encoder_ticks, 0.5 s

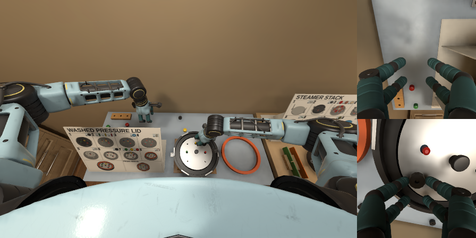R joints 55 47 -97 117 48 -71 -29, 347 -139 91, 8 3 -100, -30 95 0, 24, tips 18 -19 131, 19 22 131, -19 18 131, -19 -19 131. L joints 81 42 -107 98 79 -69 58, 460 170 156, 0 0 -100, -100 3 0, 34, tips 18 25 131, 19 -25 131, -19 -25 131, -19 25 131. Torso joints 906. Base. Head 0 60. Camera 121 0 729, 49 0 -87, 0 -100 0
2675,2587,947,3380,2595,1240,1713,24,18,-19,131,19,22,131,-19,18,131,-19,-19,131,2971,2522,836,3164,2951,1263,2706,34,18,25,131,19,-25,131,-19,-25,131,-19,25,131,906,0,0,2048,2048,2734

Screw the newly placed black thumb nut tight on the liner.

2568,2585,1064,3378,2563,1131,2386,4,18,6,119,19,-16,111,-19,-17,111,-19,16,112,2972,2523,836,3166,2951,1263,2706,34,18,26,131,19,-25,131,-19,-24,131,-19,25,131,906,0,0,2048,2048,2734
